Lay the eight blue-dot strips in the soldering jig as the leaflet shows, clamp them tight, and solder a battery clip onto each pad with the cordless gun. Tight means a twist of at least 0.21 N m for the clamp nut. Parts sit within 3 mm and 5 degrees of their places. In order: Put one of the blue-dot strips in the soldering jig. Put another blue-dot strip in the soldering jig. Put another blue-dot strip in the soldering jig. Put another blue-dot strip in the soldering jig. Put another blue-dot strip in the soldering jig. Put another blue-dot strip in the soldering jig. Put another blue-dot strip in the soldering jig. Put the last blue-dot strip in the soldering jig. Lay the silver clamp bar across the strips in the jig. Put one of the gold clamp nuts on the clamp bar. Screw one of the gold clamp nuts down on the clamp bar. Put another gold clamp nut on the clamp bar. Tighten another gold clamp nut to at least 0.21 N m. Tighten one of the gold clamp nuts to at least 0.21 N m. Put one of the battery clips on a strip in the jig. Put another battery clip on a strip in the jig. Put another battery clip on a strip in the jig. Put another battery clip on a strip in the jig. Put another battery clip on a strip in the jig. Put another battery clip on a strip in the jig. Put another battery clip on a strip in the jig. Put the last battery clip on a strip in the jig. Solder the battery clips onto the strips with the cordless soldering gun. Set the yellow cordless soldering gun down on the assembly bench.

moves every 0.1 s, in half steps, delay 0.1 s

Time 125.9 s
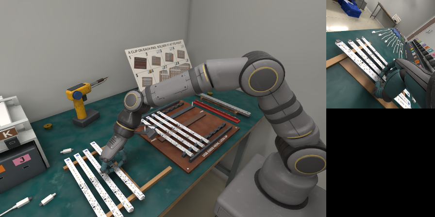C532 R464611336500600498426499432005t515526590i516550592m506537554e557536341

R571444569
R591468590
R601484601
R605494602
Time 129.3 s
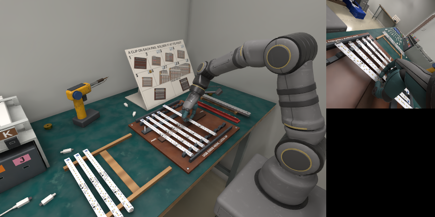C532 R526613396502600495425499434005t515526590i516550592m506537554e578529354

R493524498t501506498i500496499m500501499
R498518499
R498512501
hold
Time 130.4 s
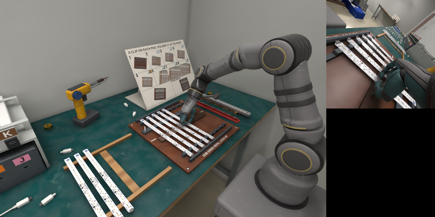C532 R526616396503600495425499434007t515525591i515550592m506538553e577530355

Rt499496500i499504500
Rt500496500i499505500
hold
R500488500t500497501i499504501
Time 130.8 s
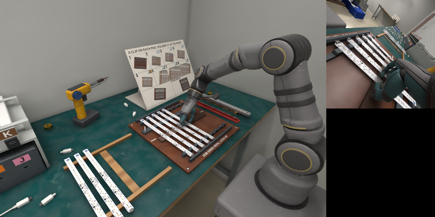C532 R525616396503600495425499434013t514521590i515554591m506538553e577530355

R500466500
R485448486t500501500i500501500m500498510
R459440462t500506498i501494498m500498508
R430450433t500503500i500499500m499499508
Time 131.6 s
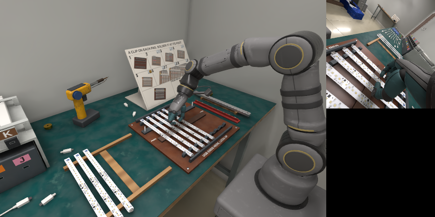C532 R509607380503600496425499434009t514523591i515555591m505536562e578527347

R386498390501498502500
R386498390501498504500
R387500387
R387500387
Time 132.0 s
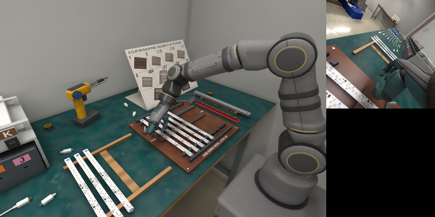C532 R491607363502600496426499433010t514523591i515555591m505536562e573528345

R387500387501498504500
R386498390
R388498391e434532476
R391500395
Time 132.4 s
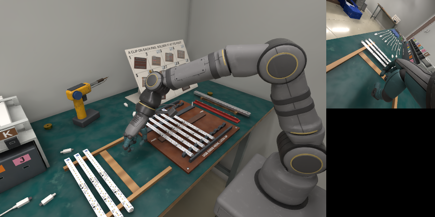C532 R474607346502600497426499433010t514523591i515555591m505536562e564532343

R397504399503500503500
R415512417
R441524440
R467528466
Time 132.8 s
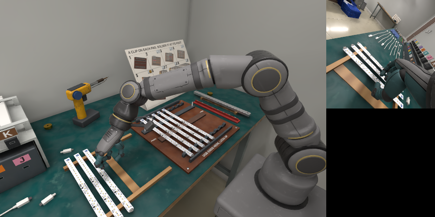C532 R460608332501600498426499432010t514523591i515556591m505536562e554538339

R485522486
hold
hold
hold
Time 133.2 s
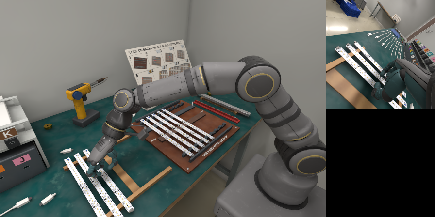C532 R458611330500600498426499433010t514523591i515556591m505536562e553540338

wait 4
R503498503
hold
hold
hold
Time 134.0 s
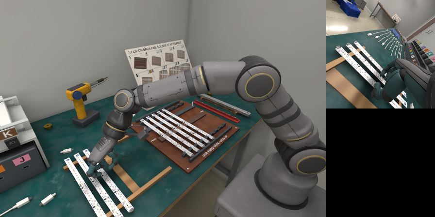C532 R458611330500600498426499433010t514523591i515556591m505536562e553539338

R501498502
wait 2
R501508502
R501518502
R501528502
R501534502
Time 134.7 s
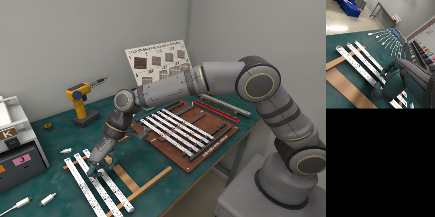C532 R458612330500600498426499432010t514523591i515556591m505536562e552540339

R501532502
R501526502
hold
hold
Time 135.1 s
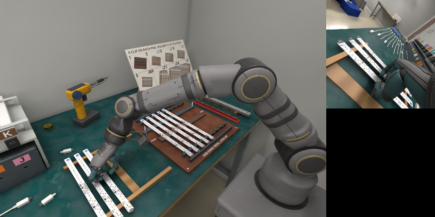C532 R458617330500600498426499433010t514523591i515556591m505536562e551541339

hold
hold
Rt500503499i500498500
Rt500505499i500495500
hold
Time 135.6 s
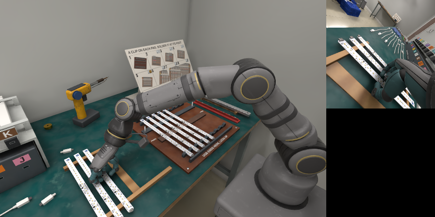C532 R458618330500600498426499433007t514525590i515554591m505536562e551541339

Ri500495500
Ri501495500
Rt500499499i500498499
Rt501502498i501497498m500500498
Rt501503498m500500497
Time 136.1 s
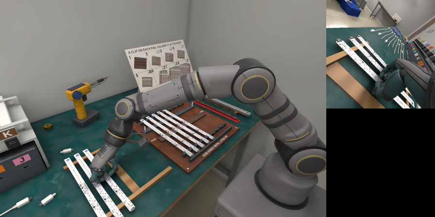C532 R458618330500600498426499433005t514526590i515550591m505536561e551541339

Rt501505498i501496498
Rm500500497
Rm500500497
R502484499
R502466501m500500497
R509436510
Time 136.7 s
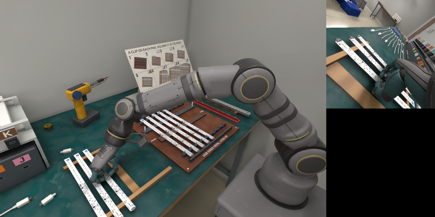C532 R458617330500600498426499432005t515526590i516550591m505536557e551541339

R521418523
R548424548m500500498
R576446573
R597472594
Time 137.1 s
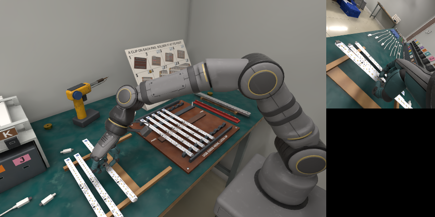C532 R462606334500600498426499433005t515526590i516550591m505536555e558535340

R607488602m500501499
R610496605
R613500606
R614500608
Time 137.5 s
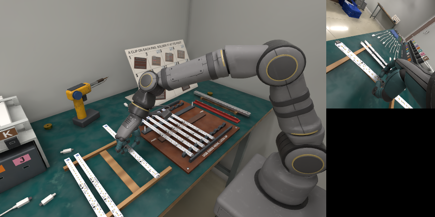C532 R477604349500600498426498433005t515526590i516550591m505537553e569529343

R612500609
R610498609
R610498609
R610498609
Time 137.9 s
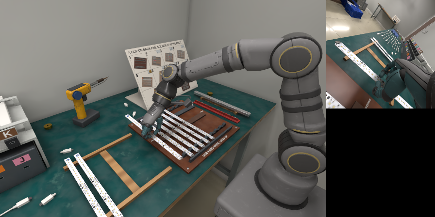C532 R494604365500600498426498433005t515526590i516550591m505537553e577527344

R611500607
R613500606
R613500606499498498500
R611498607e505506525
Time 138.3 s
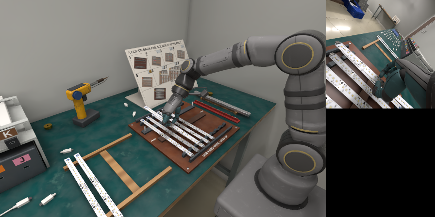C532 R511604381500600498426498433005t515526590i516550591m505537553e581526347

R609500605
R602510597
R591520588
R566532562
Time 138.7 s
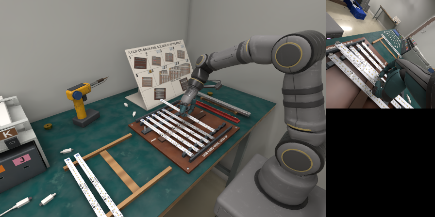C532 R527604397500600498427498432005t515526590i516550591m505537553e581528352

R541538538
R518532518
hold
hold
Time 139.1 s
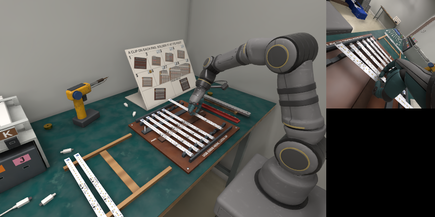C532 R534610403500600498427499432005t515526590i516550591m505537553e580530356

hold
R500500500
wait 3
R500500500
R499500498
hold
hold
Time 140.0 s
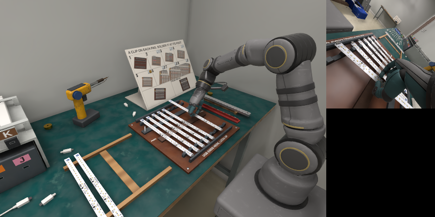C532 R534610403500600498427499432005t515526590i516550591m505537553e580530356

hold
hold
R496504499498502499500
R493508496497502497500
R488514493494504493500
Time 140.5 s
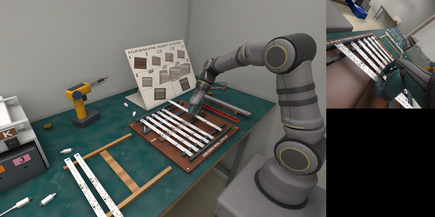C532 R534611403501600497426499432005t515526590i516550591m505537553e580530356

R485520490493506492500
R487524491
R490526495494504495500
R495522497
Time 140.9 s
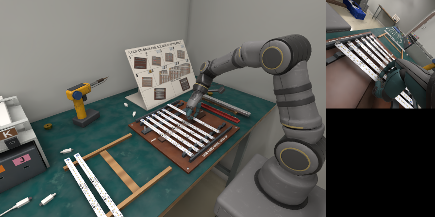C532 R532614402505600494425500434005t515526590i516550591m505537553e578531357

R498518499
hold
hold
hold
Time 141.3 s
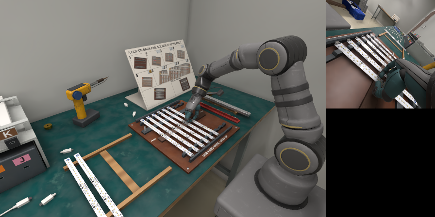C532 R532616401505600493424499435005t515526590i516550591m505537553e577531358

hold
Rt501504499i500497499m500500499
Rt500501500i500499500m500500499
Rt500499500i500501500m500500501
Rt500498500i500502500m500500501
Rt500497500i500503500
Rt500498500i500504500m500499503
Ri499503500m500499504
hold
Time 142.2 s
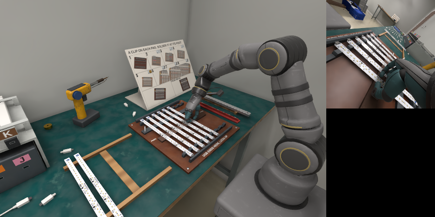C532 R532616401505600493424499435009t514524590i515554591m505537555e577531358

R500496500
R500478500
R495458497m500500501
R477444478m500500503
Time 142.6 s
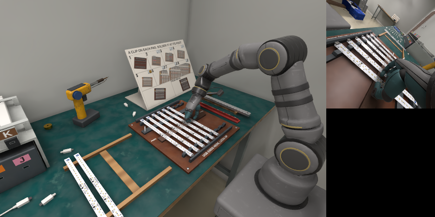C532 R532615401505600493424499435009t514524590i515555591m505536558e578531357

R453444454m500500504
R426458428502498501500
R409476412
R400490402m500500501
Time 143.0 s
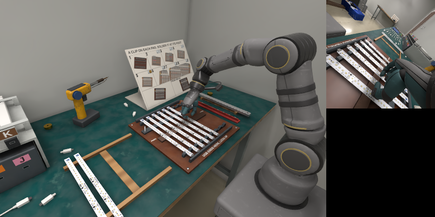C532 R524607394505600494425499434009t514523590i514555591m505536561e579528351

R397496399501498502500
R396500397501498504500
R396500395
R394500396
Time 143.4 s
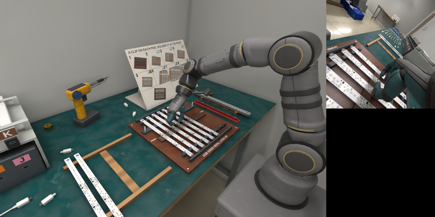C532 R508607379504600495425500433009t514523590i514555591m505536562e577527347

R394498396501500504500
R392498396
R394498396501500504500e458512479
R394498396
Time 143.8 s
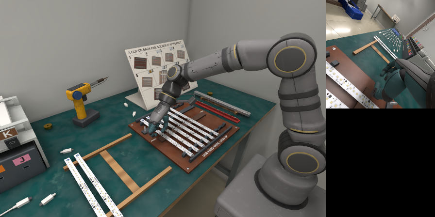C532 R494607365503600495425499433009t514523590i514555591m505536562e574528345

R394500396503498503500
R394500396
R394500396
R395500398501500504500
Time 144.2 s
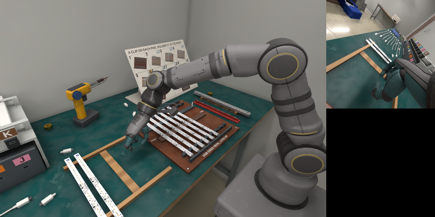C532 R475607347502600497426500433009t514523590i514555591m505536562e563532342

R395500400
R401502406501498504500
R412506414501498504500
R436518438
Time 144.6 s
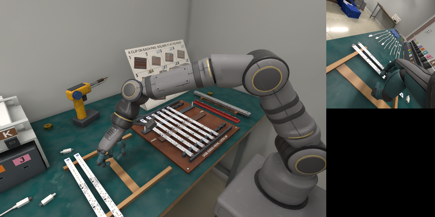C532 R459607332502600497426499432009t514523590i514555591m505536562e553539338

R459526462
R480524483
hold
hold
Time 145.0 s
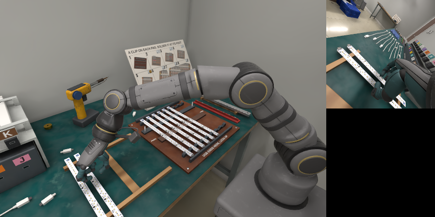C532 R453610325501600498427499432009t514523590i514555591m505536562e549543337

hold
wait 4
R503498503
hold
hold
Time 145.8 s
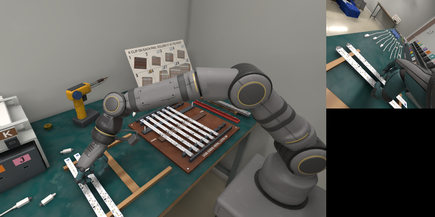C532 R452611325500600498427499432009t514523590i514555591m505536562e549543337

hold
R501498502
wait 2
R501508502
R501516502
R501528502
R499534502
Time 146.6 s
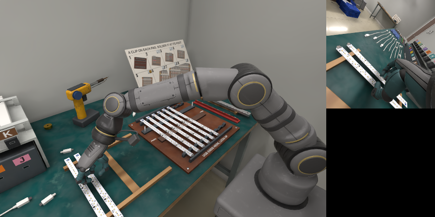C532 R452612325500600498427499432009t514523590i514555591m505536562e548544337

R501534502
R501528502
R501516502
hold
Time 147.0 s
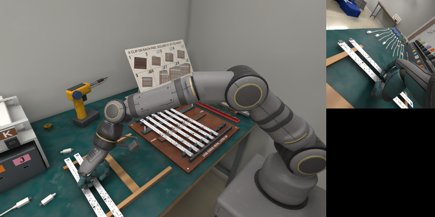C532 R452617325500600498427499432009t514523590i514555591m505536562e547545337

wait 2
Rt500502500i500498500
Rt500505500i500495500
hold
Ri500495500
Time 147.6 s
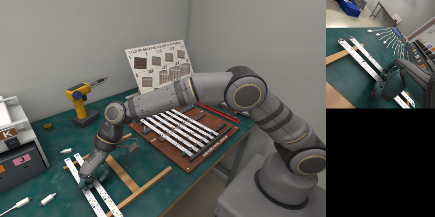C532 R452618325500600498427499432006t514526590i515553592m505536562e547545338

Rt500499500i500499500
Rt500500499i500498499
Rt501502498i501496497m500500498
Ri501497498m500500497
Rt501504499i501496499
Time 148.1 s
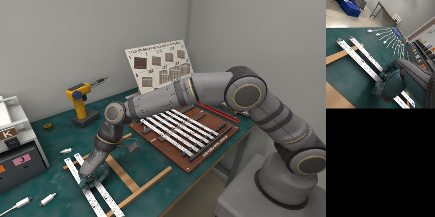C532 R452618325500600498427499432005t515526590i515551591m505536561e547545338

Rm500500497
R501496502i500496499m500500497
R502484501t500505498i500495498
R503466503
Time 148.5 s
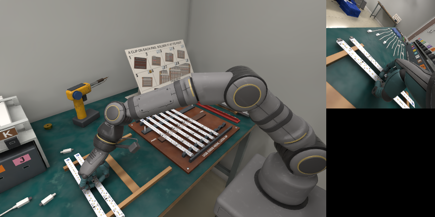C532 R452618325500600498427499432005t515526591i515550592m505536557e547545338

R512436511i501495498m500500497
R524416524
R553426551e551452504
R579448577
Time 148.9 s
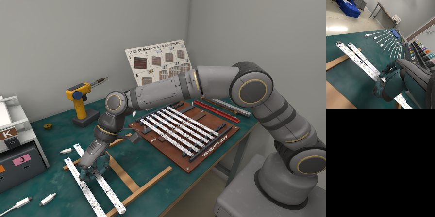C532 R455607328500600498427499432005t515526590i515550592m505536554e551541338

R599474596m500501499
R609490605
R612498609
R614500610
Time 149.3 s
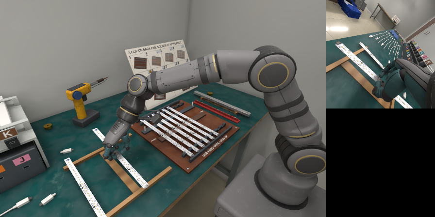C532 R470604343500600498427498432005t515526590i515550592m505537553e563533341

R616500610
R616498610
R616498610
R616498610
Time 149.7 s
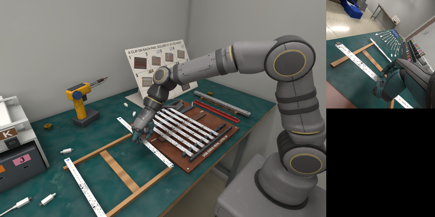C532 R488604359500600498427498432005t515526590i515550592m505537553e573528343

R616500610
R616500610
R614500610
R614498610
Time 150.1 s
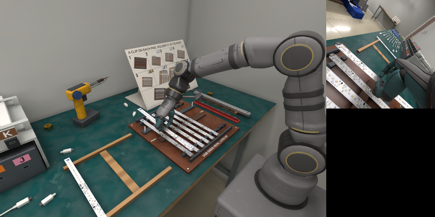C532 R505604376500600498427498432005t515526590i515550592m505537553e579526345

R614498608
R614498610
R614500608
R612502609
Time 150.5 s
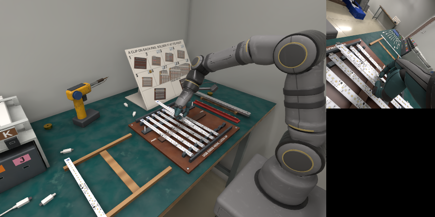C532 R522604392500600498427498432005t515526590i515550592m505537553e581527350

R605508602
R596518592e491520547
R569530565
R543538539
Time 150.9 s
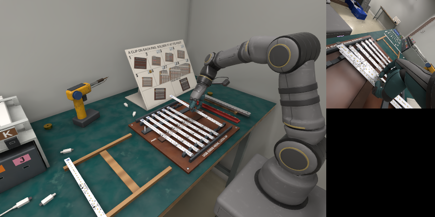C532 R538606407500600497427498432005t515526590i515550592m505537553e581530357

R520532517
hold
hold
hold
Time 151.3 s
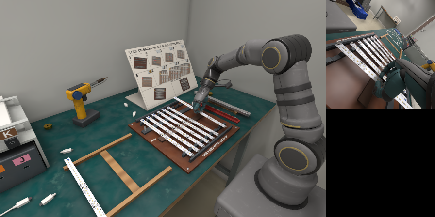C532 R540610409500600498427499432005t515526590i515550592m505537553e580531359

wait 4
R498500499
hold
hold
hold
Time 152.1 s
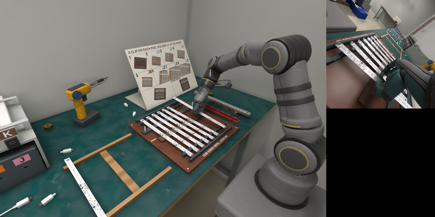C532 R540610409500600498427499432005t515526590i515550592m505537553e580531359

hold
R498504499498500499500
R494508495494502495500
R489516493491502492500
R488522489489502491500
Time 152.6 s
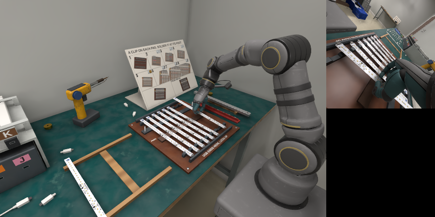C532 R539611408501600496426498432005t515526590i515550592m505537553e579531359

R489526491
R492526494
R495522497498500499500
R498516499
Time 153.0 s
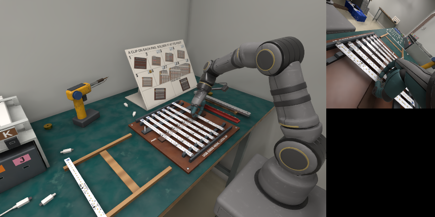C532 R538615407505600492426498433005t515526590i515550592m505537553e577533361

R500510500
hold
hold
hold
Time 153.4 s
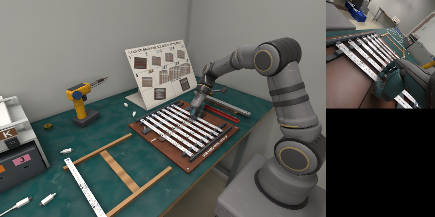C532 R538616406505600492426498433005t515526590i515550592m505537553e577533362

Rt501504498i501496498
Rt500501499i500499499
Rt500499500i500501500
Rt500498500i500502500
Rt500497500i500503500
Rt500497500i500503500
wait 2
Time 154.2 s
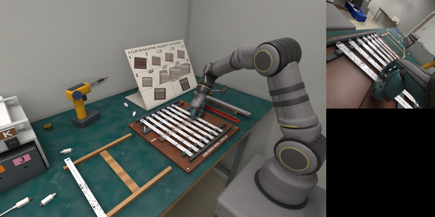C532 R538616406505600492426498433010t515523590i515554592m505537553e577533362

R500496500
R500478500
R495458497t500501500i499502500m500500502
R474444476m500500505
R450444452
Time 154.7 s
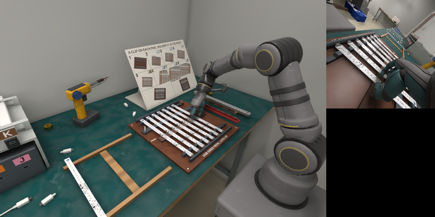C532 R537613406505600492426498433010t515523590i515555592m505537554e578532360

R421458425m500500505
R404476408501500502500m500500505
R395490400
R392496396503500503500
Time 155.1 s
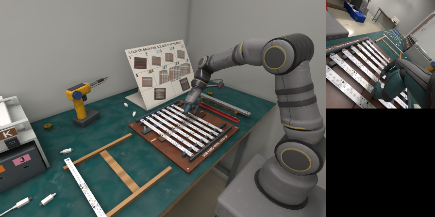C532 R526607395505600492426498433010t515524590i514556592m505537560e578529353

R392498396m500500501
R390498395
R389498393
R389498393501500504500
